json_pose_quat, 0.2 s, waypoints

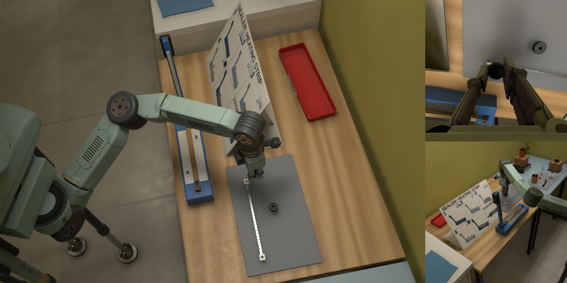R 741 250 106, 0 0 -100, 51 -86 0, 24. Base. Camera 891 -338 1351, -20 46 -86, 97 21 -12
{"arm": {"position": [0.741, 0.250, 0.106], "rotation": [0.002, 0.964, 0.267, -0.001], "gripper": 0.024}, "base": [0.000, 0.000, 0.000]}

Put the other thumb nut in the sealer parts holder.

{"arm": {"position": [0.768, 0.246, 0.094], "rotation": [-0.001, 0.960, 0.280, 0.002], "gripper": 0.000}}
